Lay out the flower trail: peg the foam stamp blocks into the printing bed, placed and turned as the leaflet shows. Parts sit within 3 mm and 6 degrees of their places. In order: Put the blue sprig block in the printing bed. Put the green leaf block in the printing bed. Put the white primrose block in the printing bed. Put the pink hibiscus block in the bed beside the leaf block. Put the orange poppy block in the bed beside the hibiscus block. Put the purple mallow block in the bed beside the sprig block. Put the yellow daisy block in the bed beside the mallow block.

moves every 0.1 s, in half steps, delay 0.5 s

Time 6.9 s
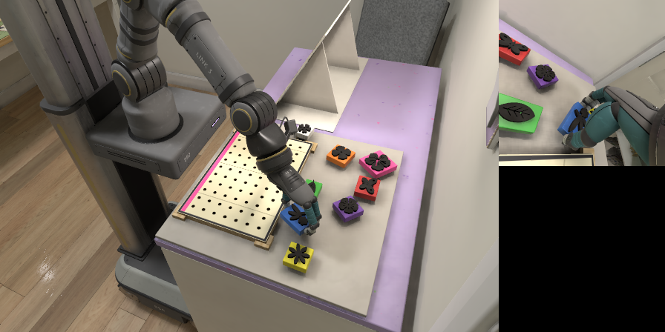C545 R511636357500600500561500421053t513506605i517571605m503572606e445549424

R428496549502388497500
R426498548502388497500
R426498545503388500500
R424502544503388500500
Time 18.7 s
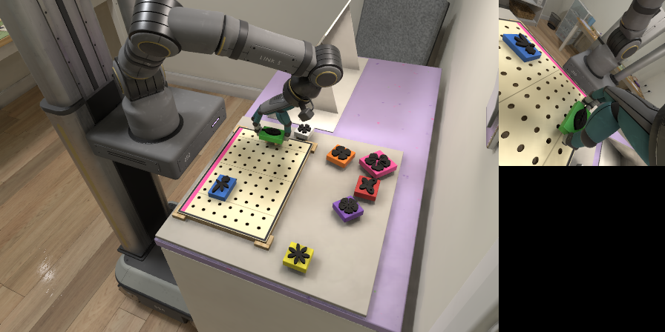C545 R501636417500600500409500540053t513507604i518572605m504572605e453563406

R500500500
R502504501500502500500
R502506501
R504508501
R503508500t502521498
R503510500
R501510498
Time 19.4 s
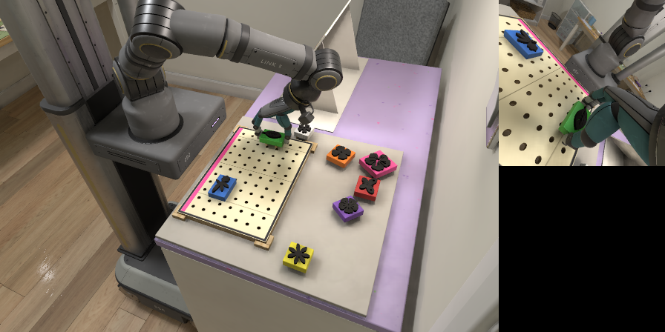C545 R501638417500600500409500540053t513507604i518572605m504572605e453564406

R500510500
R500512500
R500514500
R501498498
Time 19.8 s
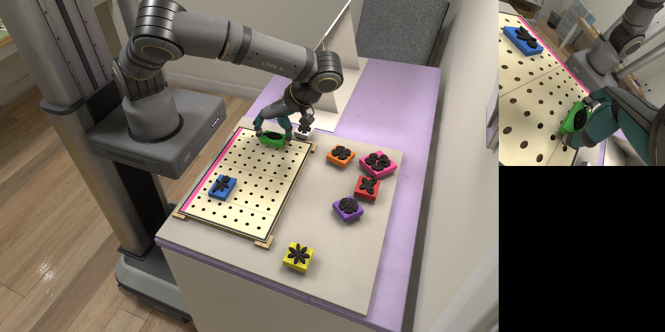C545 R502639417500600500409500541053t513507604i518572605m504572605e454565406

hold
hold
hold
hold
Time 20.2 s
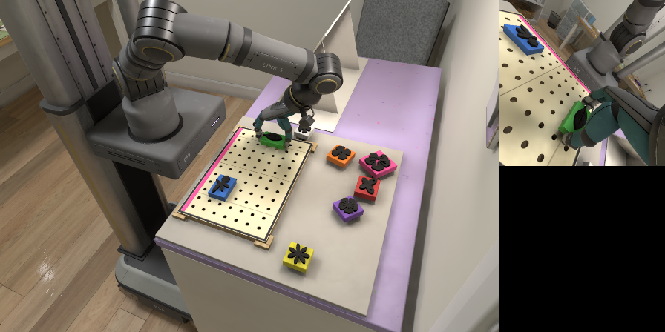C545 R502640417500600500409500541053t513507605i518572605m504572605e454565405

hold
R500498500
R500494500
R498490499
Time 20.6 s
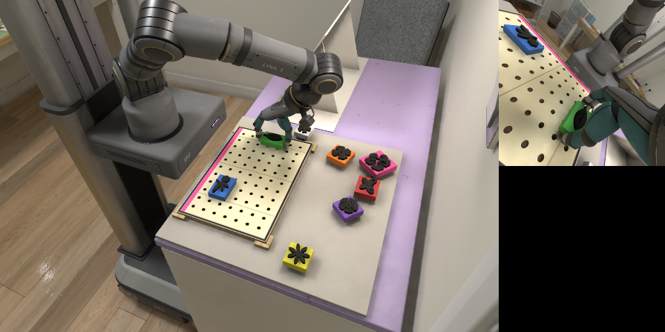C545 R502640417500600500409500541053t513507605i518572605m504572605e454565406

R498492499
R498498499
R500504500
R501506498
R501508498
R501508498
R501508498
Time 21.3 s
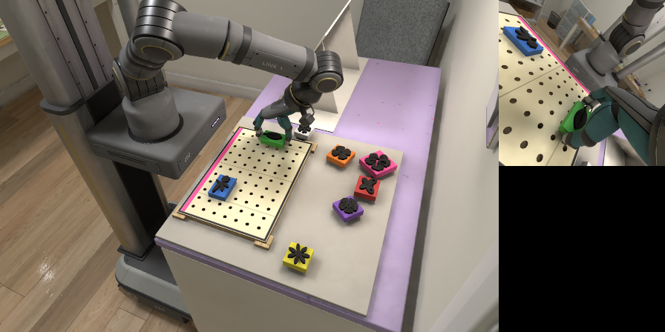C545 R502639417500600500409500541053t513507605i518572605m504572605e454565406

R501510498
hold
hold
hold
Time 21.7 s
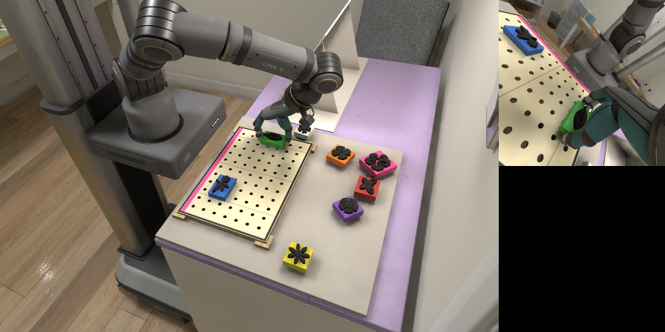C545 R502640417500600500409500541053t513507605i518572605m504572605e454565406

hold
Rt501511499i500493500m500495499
Rt500501500i500499500m500499500
Rt500499500i500501500m500501500
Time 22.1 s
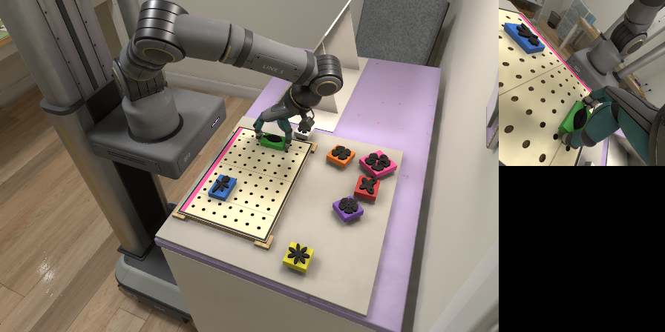C545 R502641417500600500409500541053t513507605i518572605m504572605e455566405

Rt500498500i500501500m500501500
Rt500498500i500502500m500502500
Rt500498500i500502500m500502500
Rt500495500i500505500m500505500
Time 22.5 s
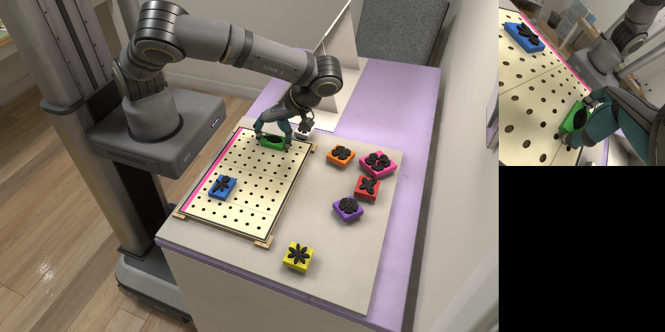C545 R502641417500600500409500541053t514507605i518573605m504573605e455566405

Ri500503500m500504500
Rm500502500
Rt499499500
R498488499
R498462499
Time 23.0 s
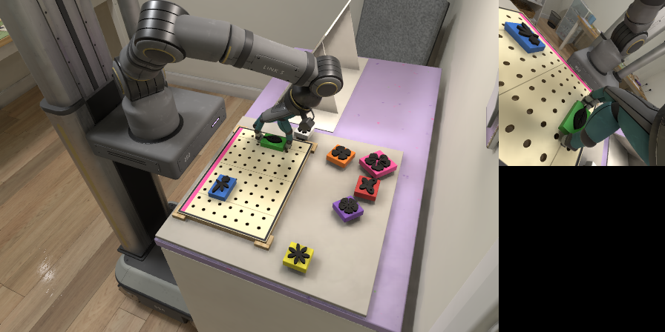C545 R502641417500600500409500541058t513504605i518575605m504575605e455566405

R508442506t500505500i500495500m500495500
R532436518500506500500
R560448533500512500500i500495500m500495500
R588464546500520500500t500504500i500495500m500495500
R594480551500522500500t500504500m500495500
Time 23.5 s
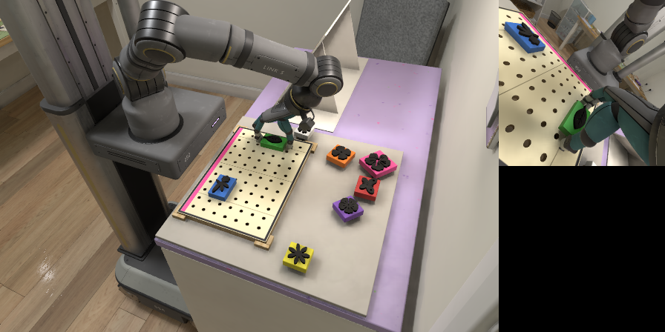C545 R502641417500600500409500541066t513500605i518578605m504579605e455566405

R585490547500520500500t499500500i500499500m499500500
R563506533500514500500t500505500i500496500m500498500
R536530519t500501500i500499500m500499500
R515540506t500503500i500497500
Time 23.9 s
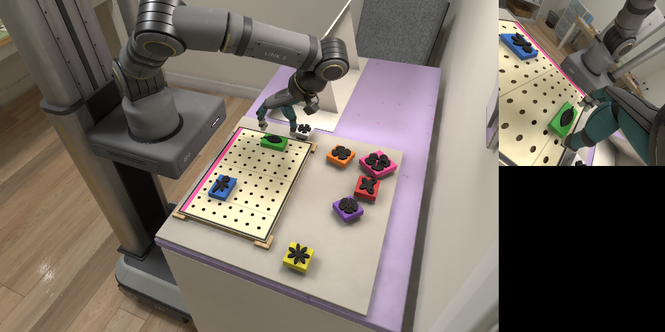C545 R506632419501600500410501543057t513504605i518574605m504574605e456564408

R504534501t500501500i500501500
hold
hold
hold
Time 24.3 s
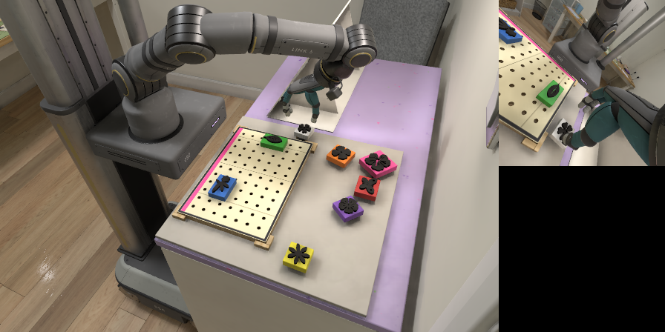C545 R520630426500600500415500553051t513507605i518570605m503571605e467571411

hold
hold
hold
R500498497
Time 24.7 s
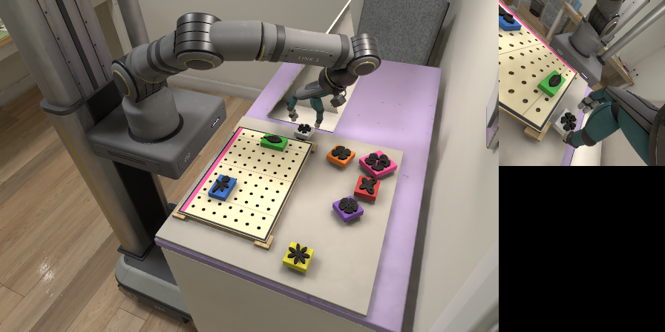C545 R522635427500600500416500554048t513509605i518569605m504570605e469574411

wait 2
R495514496
R494528495
R492538494
R494536495
R497524498
hold
R498504499500498500500
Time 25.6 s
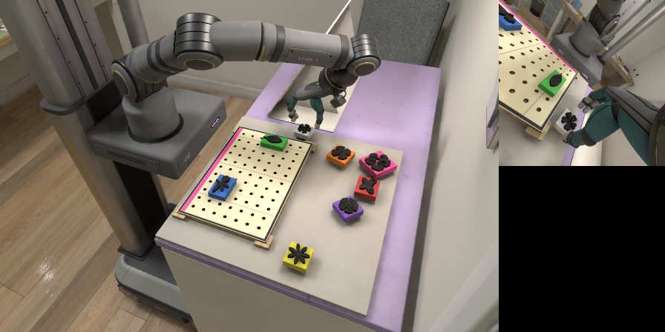C545 R522635427500600500416500554048t513509605i518569605m504570605e469574411

Rt500502500i500497500m500497500
Rt500504500i500495500m500495500
Rt500505500i500495500m500495500
Rt500504500i500495500m500495500
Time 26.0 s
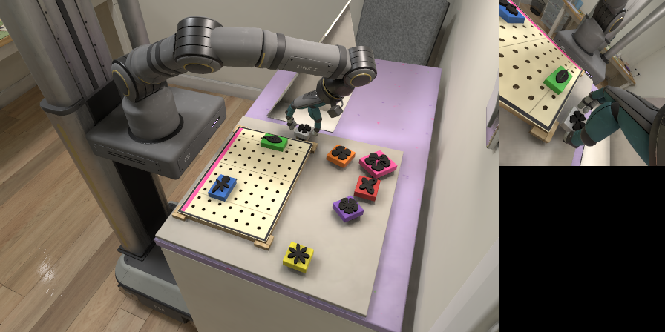C545 R521641426500600500416500554048t513509605i518569605m504570605e469575410

Rt500504500i500495500m500495500
Rt500504500i500495500m500495500
Rt500499500i499500500m500495500
Rt500507499i500497499m500498499
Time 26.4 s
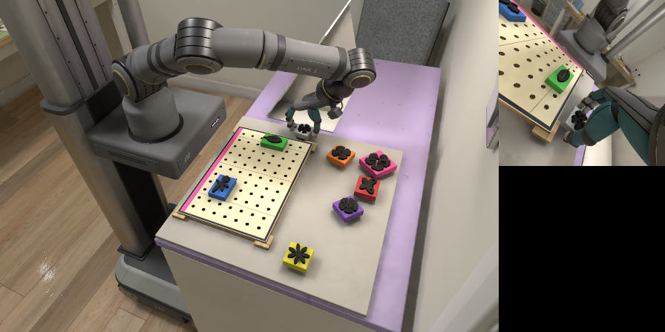C545 R521642426500600500415500553044t513511605i518567605m504567605e469576410

R500500500t501515497i500492498m500497498
Rt501522495i500488497m500495498
Rt501520495
Ri499487497m500493498
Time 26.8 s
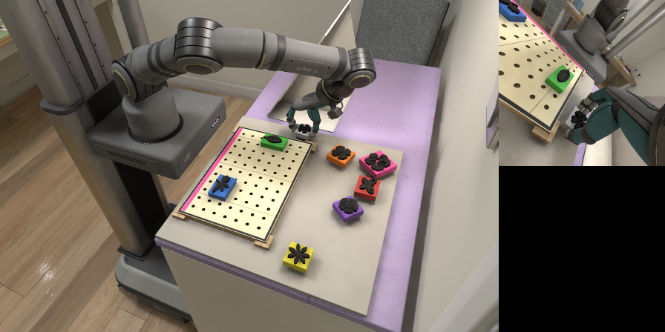C545 R521642426500600500415500553036t513514605i518562605m504562606e469576410

Rm500492498
R498484499t502519496
R498456496
R492434484500508500500
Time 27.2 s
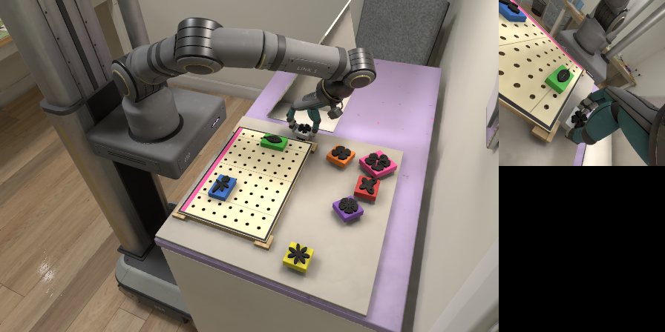C545 R521642426500600500415500553033t513516604i518561605m504562605e469576410

R483430465500522500500
R468442435500542500500
R454458403500562500500
R441476376502578501500
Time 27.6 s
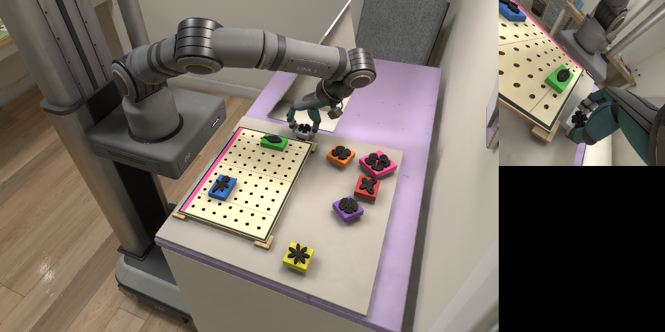C545 R521642427500600500415500553033t513516604i518561605m504561605e469576410

R434490363502586501500
R433500358502588501500
R434502356500588500500
R433500358500588500500
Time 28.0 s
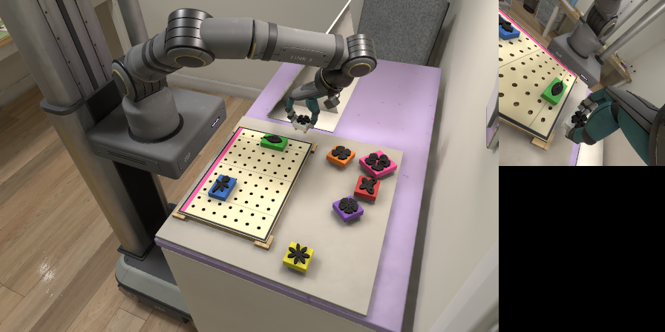C545 R519632422500600500421501561033t513515604i517561605m503561605e464571409

R429494362500588500500
R429494367500586500500
R434496373499582502500
R444504386499572502500
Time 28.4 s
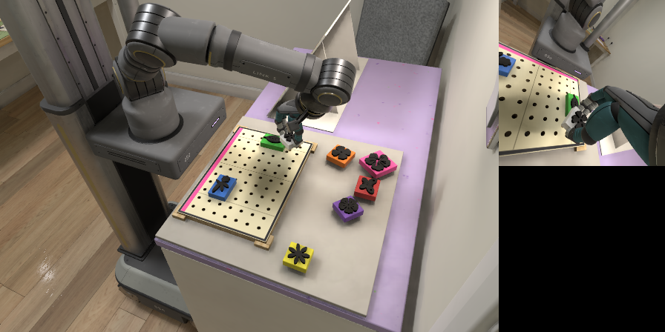C545 R509629402500600500455500589033t513515604i517561605m503561605e450566402

R456510407500558500500
R469522433500540500500
R483534463
R492540484
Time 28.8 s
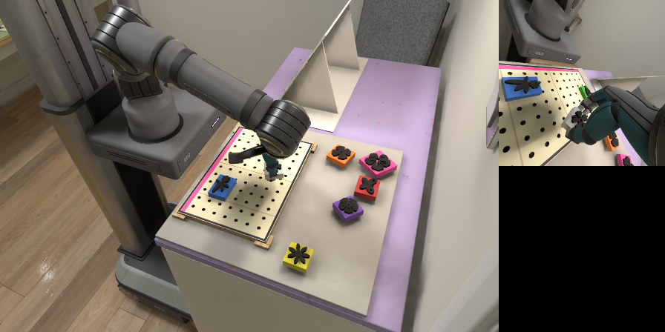C545 R498629380500600500502500600033t513515604i517561605m503561605e439564398

R498538496
R498526499
R500514500
R500506500498500499500
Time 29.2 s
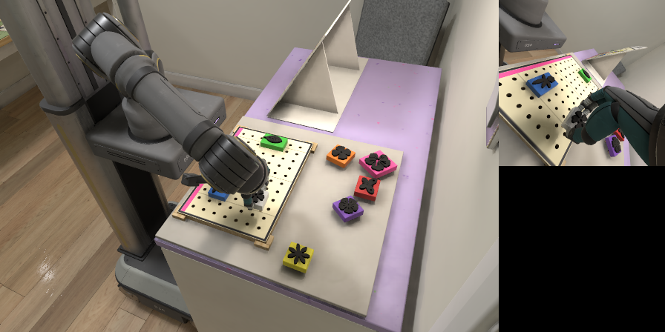C545 R490630363500600500537500593033t513515604i517561605m503561605e433566395

hold
hold
hold
hold
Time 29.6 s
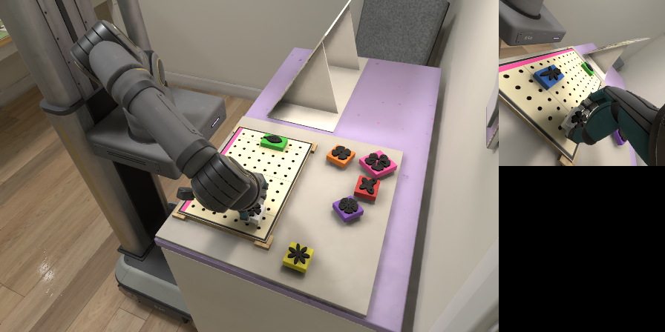C545 R489636361500600500541500591033t513515604i517561605m503561605e432568393

R503500500
R506504499500498500500
R506508499
R506512499
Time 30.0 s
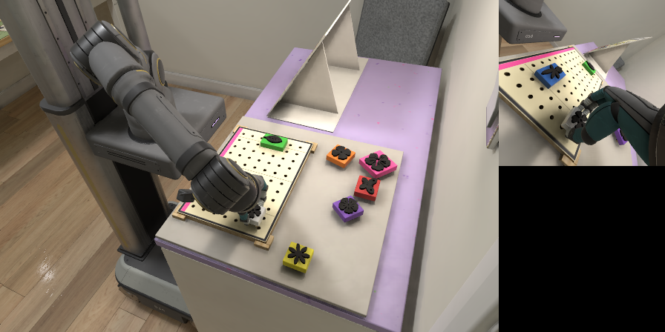C545 R488637361500600500541500591033t513515604i517561605m503561605e432568393

R503510500
R503510500
R501508498
R500510500
R501512498
R501514498
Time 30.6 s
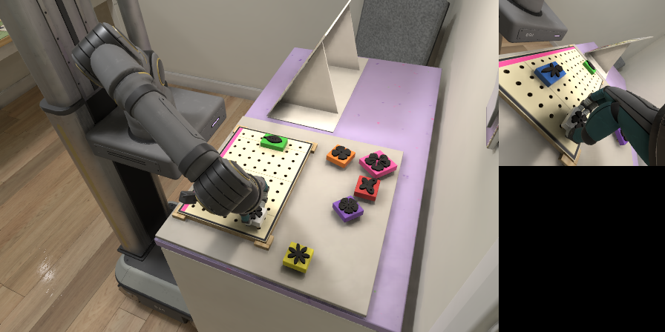C545 R489638361500600500540500592033t513515604i517561605m503561605e432569392

R503510500
hold
hold
hold
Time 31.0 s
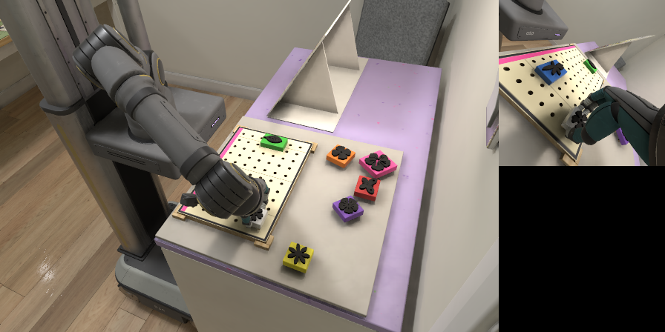C545 R489639361500600500540500592033t513515604i517561605m503561605e433570392

Rt500515497i500491498m500495499
Rt500505500i500497500m500498500
Rt500499500i500501500m500501500
Rt500499500i500501500m500501500
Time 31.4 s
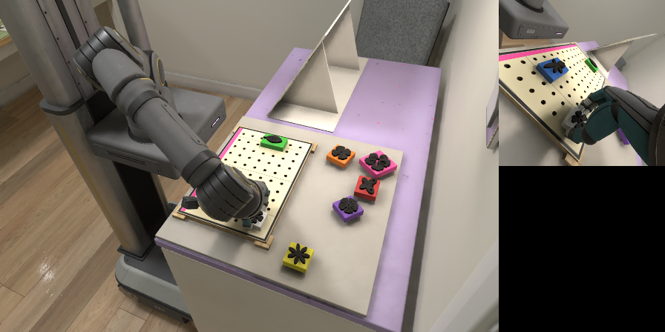C545 R489641361500600500540500592033t513515604i518561605m504561605e433570392

Rt500499500i500502500m500502500
Rt500498500i500502500m500503500
Rt500495500i500506500m500506500
R500500500
Rt500498500
hold
R500496500
R498474499
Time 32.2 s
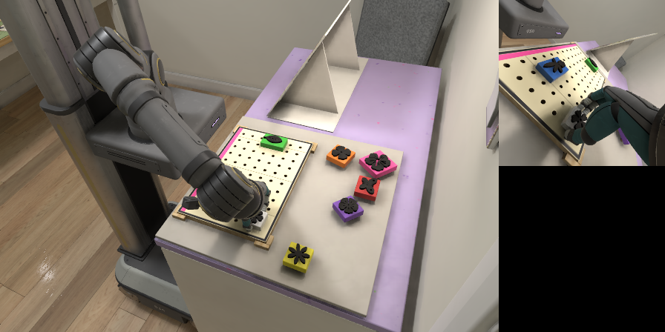C545 R490641361500600500540500592038t513513605i518563605m503564605e433570392

R502450501t500498500i500503500m500503500
R520440510500506500500t500492500i500508500m500508500
R548448525500514500500t500490500i500510500m500510500
R589466545502526501500
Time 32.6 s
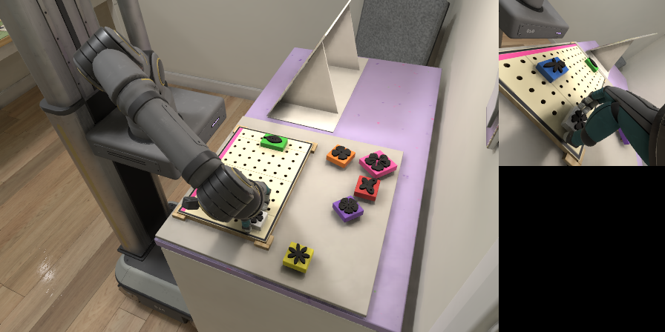C545 R490641361500600500540500592047t513509605i518568605m503569606e433570392

R620478562502536501500
R640488569500542500500
R645492573500544500500
R646496574498544499500
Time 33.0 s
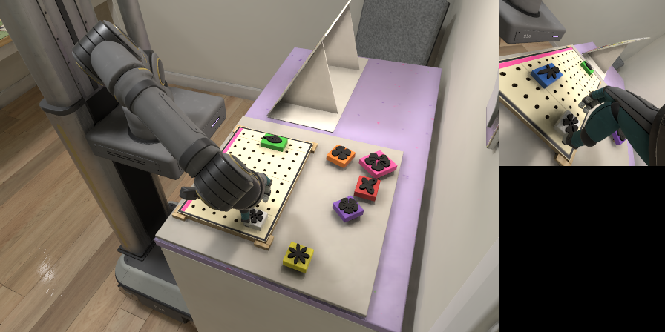C545 R491634361500600499541500591056t513505605i518574605m503574606e433568393

R648500575501544498500
R651500577500544497500
R652500580500546497500
R645496576500544497500
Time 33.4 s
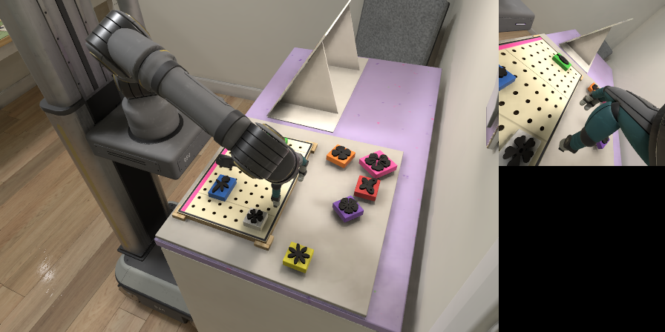C545 R509630371499600500558501582067t513499605i518579605m503579605e438566396

R633492569500540497500
R612494554500534497500
R587500541498526499500
R554524524498516499500
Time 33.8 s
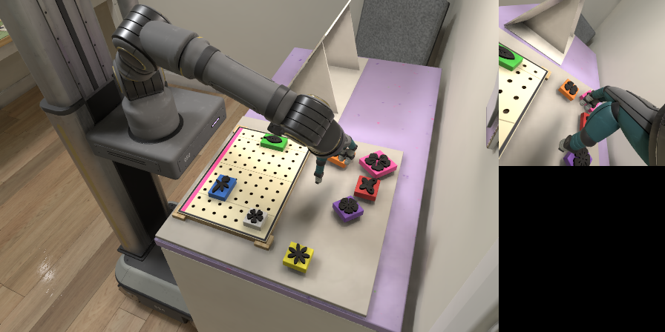C545 R533630382499600500576501566067t513499605i518579605m503579605e448566400

R528544513
R509542504
hold
hold
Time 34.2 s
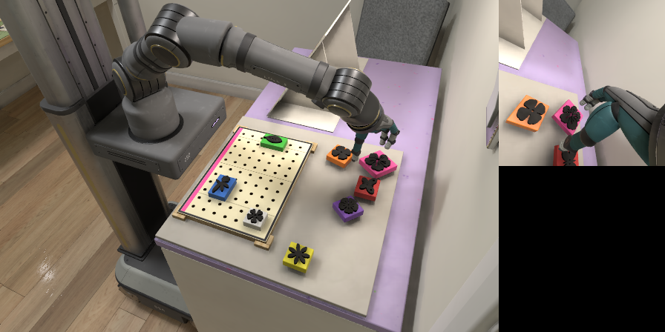C545 R553629393500600500588500548067t513499605i518579605m503579605e460568406

hold
hold
R498512499
R498526496
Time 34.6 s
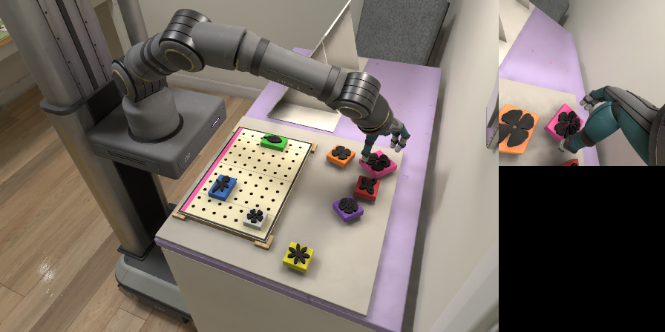C545 R558635396500600500590501544067t513499605i518579605m503579605e464572408

R498536496
R498536496
R498524499500502500500
R498512499
hold
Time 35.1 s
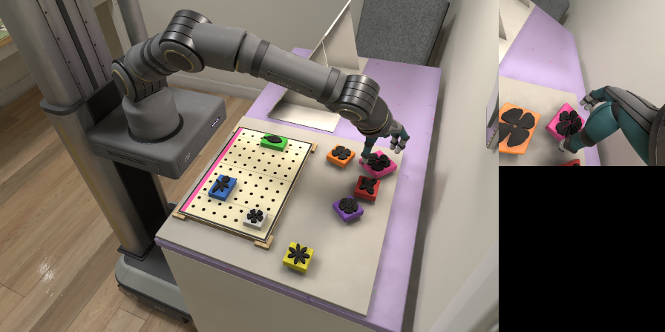C545 R558636396500600500590500544067t513499605i518579605m503579605e464572408

Rt500502500i500497500m500498500
Rt500504500i500494500m500495500
hold
Rt499504500i500494500m500495500
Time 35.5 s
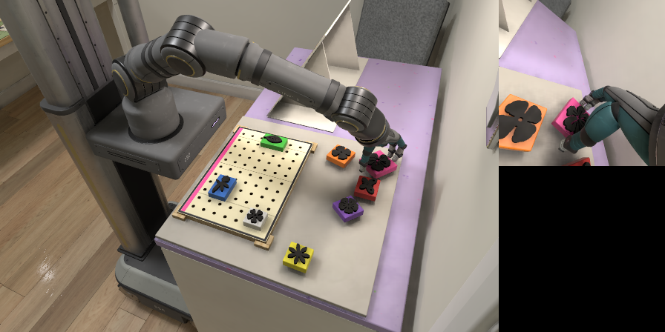C545 R558642395500600500590500543067t513499605i518579605m503579605e465574407

Rt499504500i500494500m500495500
Ri500494500m500495500
Rt500499500i499500500m500495500
Rt501506500i500496500m500499499
Rt501515500i500492500m500498499
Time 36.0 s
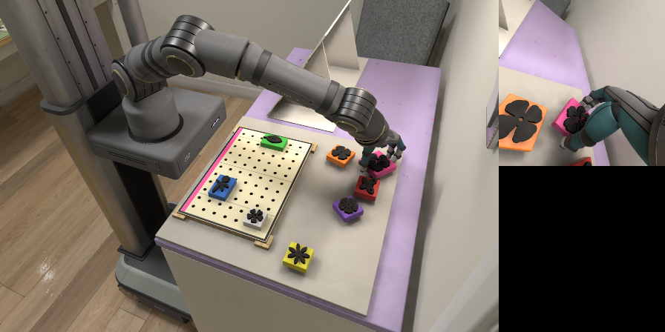C545 R558642395500600500590500543059t513503605i518574605m503575605e465574407

Rt501522499i500488499m500496499
Rm500494499
Rt501520498i499486498m500493499
hold
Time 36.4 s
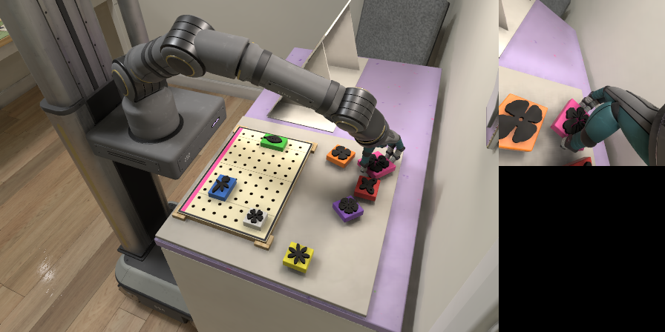C545 R558642395500600500590500543056t512502605i517571605m503570606e465574407

R500484500
R503458500
R495436504500508500500
R476432510500526500500
R446444520500552500500
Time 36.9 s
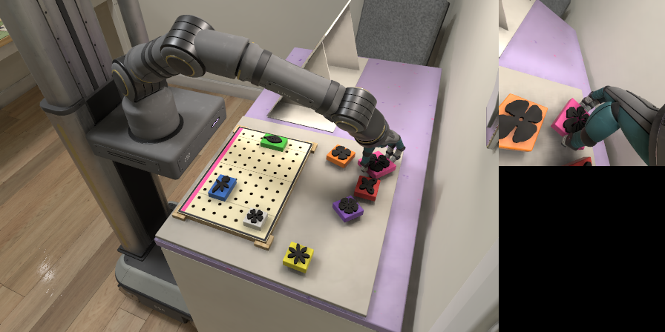C545 R558642395500600500590500543053t513505605i518570605m503571605e465574407

R414462529500580500500
R394478537500598500500
R385492540500606500500
R387498539500604500500
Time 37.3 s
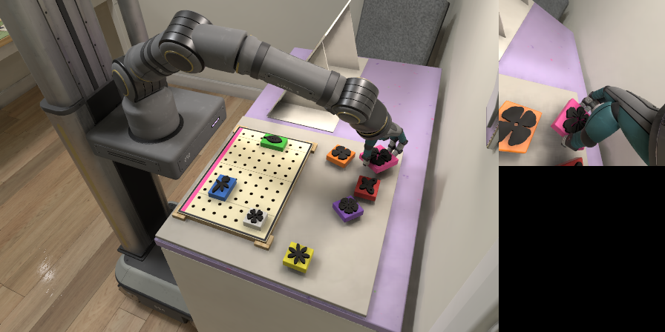C545 R558636395500600500591500541053t513505605i517570605m503571605e464572408

R399498538500596500500
R410494536500588500500
R411494534502588501500
R404496534502592501500
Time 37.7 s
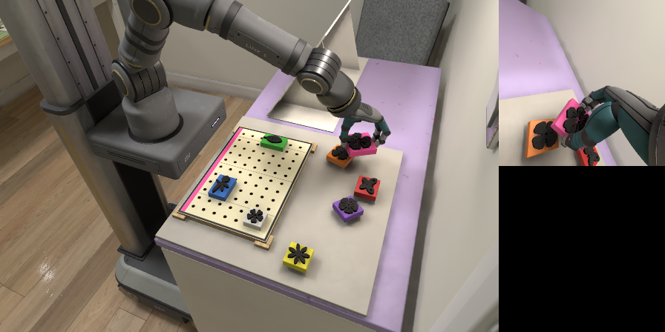C545 R545630400500600499600500500053t513505605i517570605m503571605e453555419

R393498536499600502500
R384500537497608500500
R381500538496614502500
R383500539496616502500
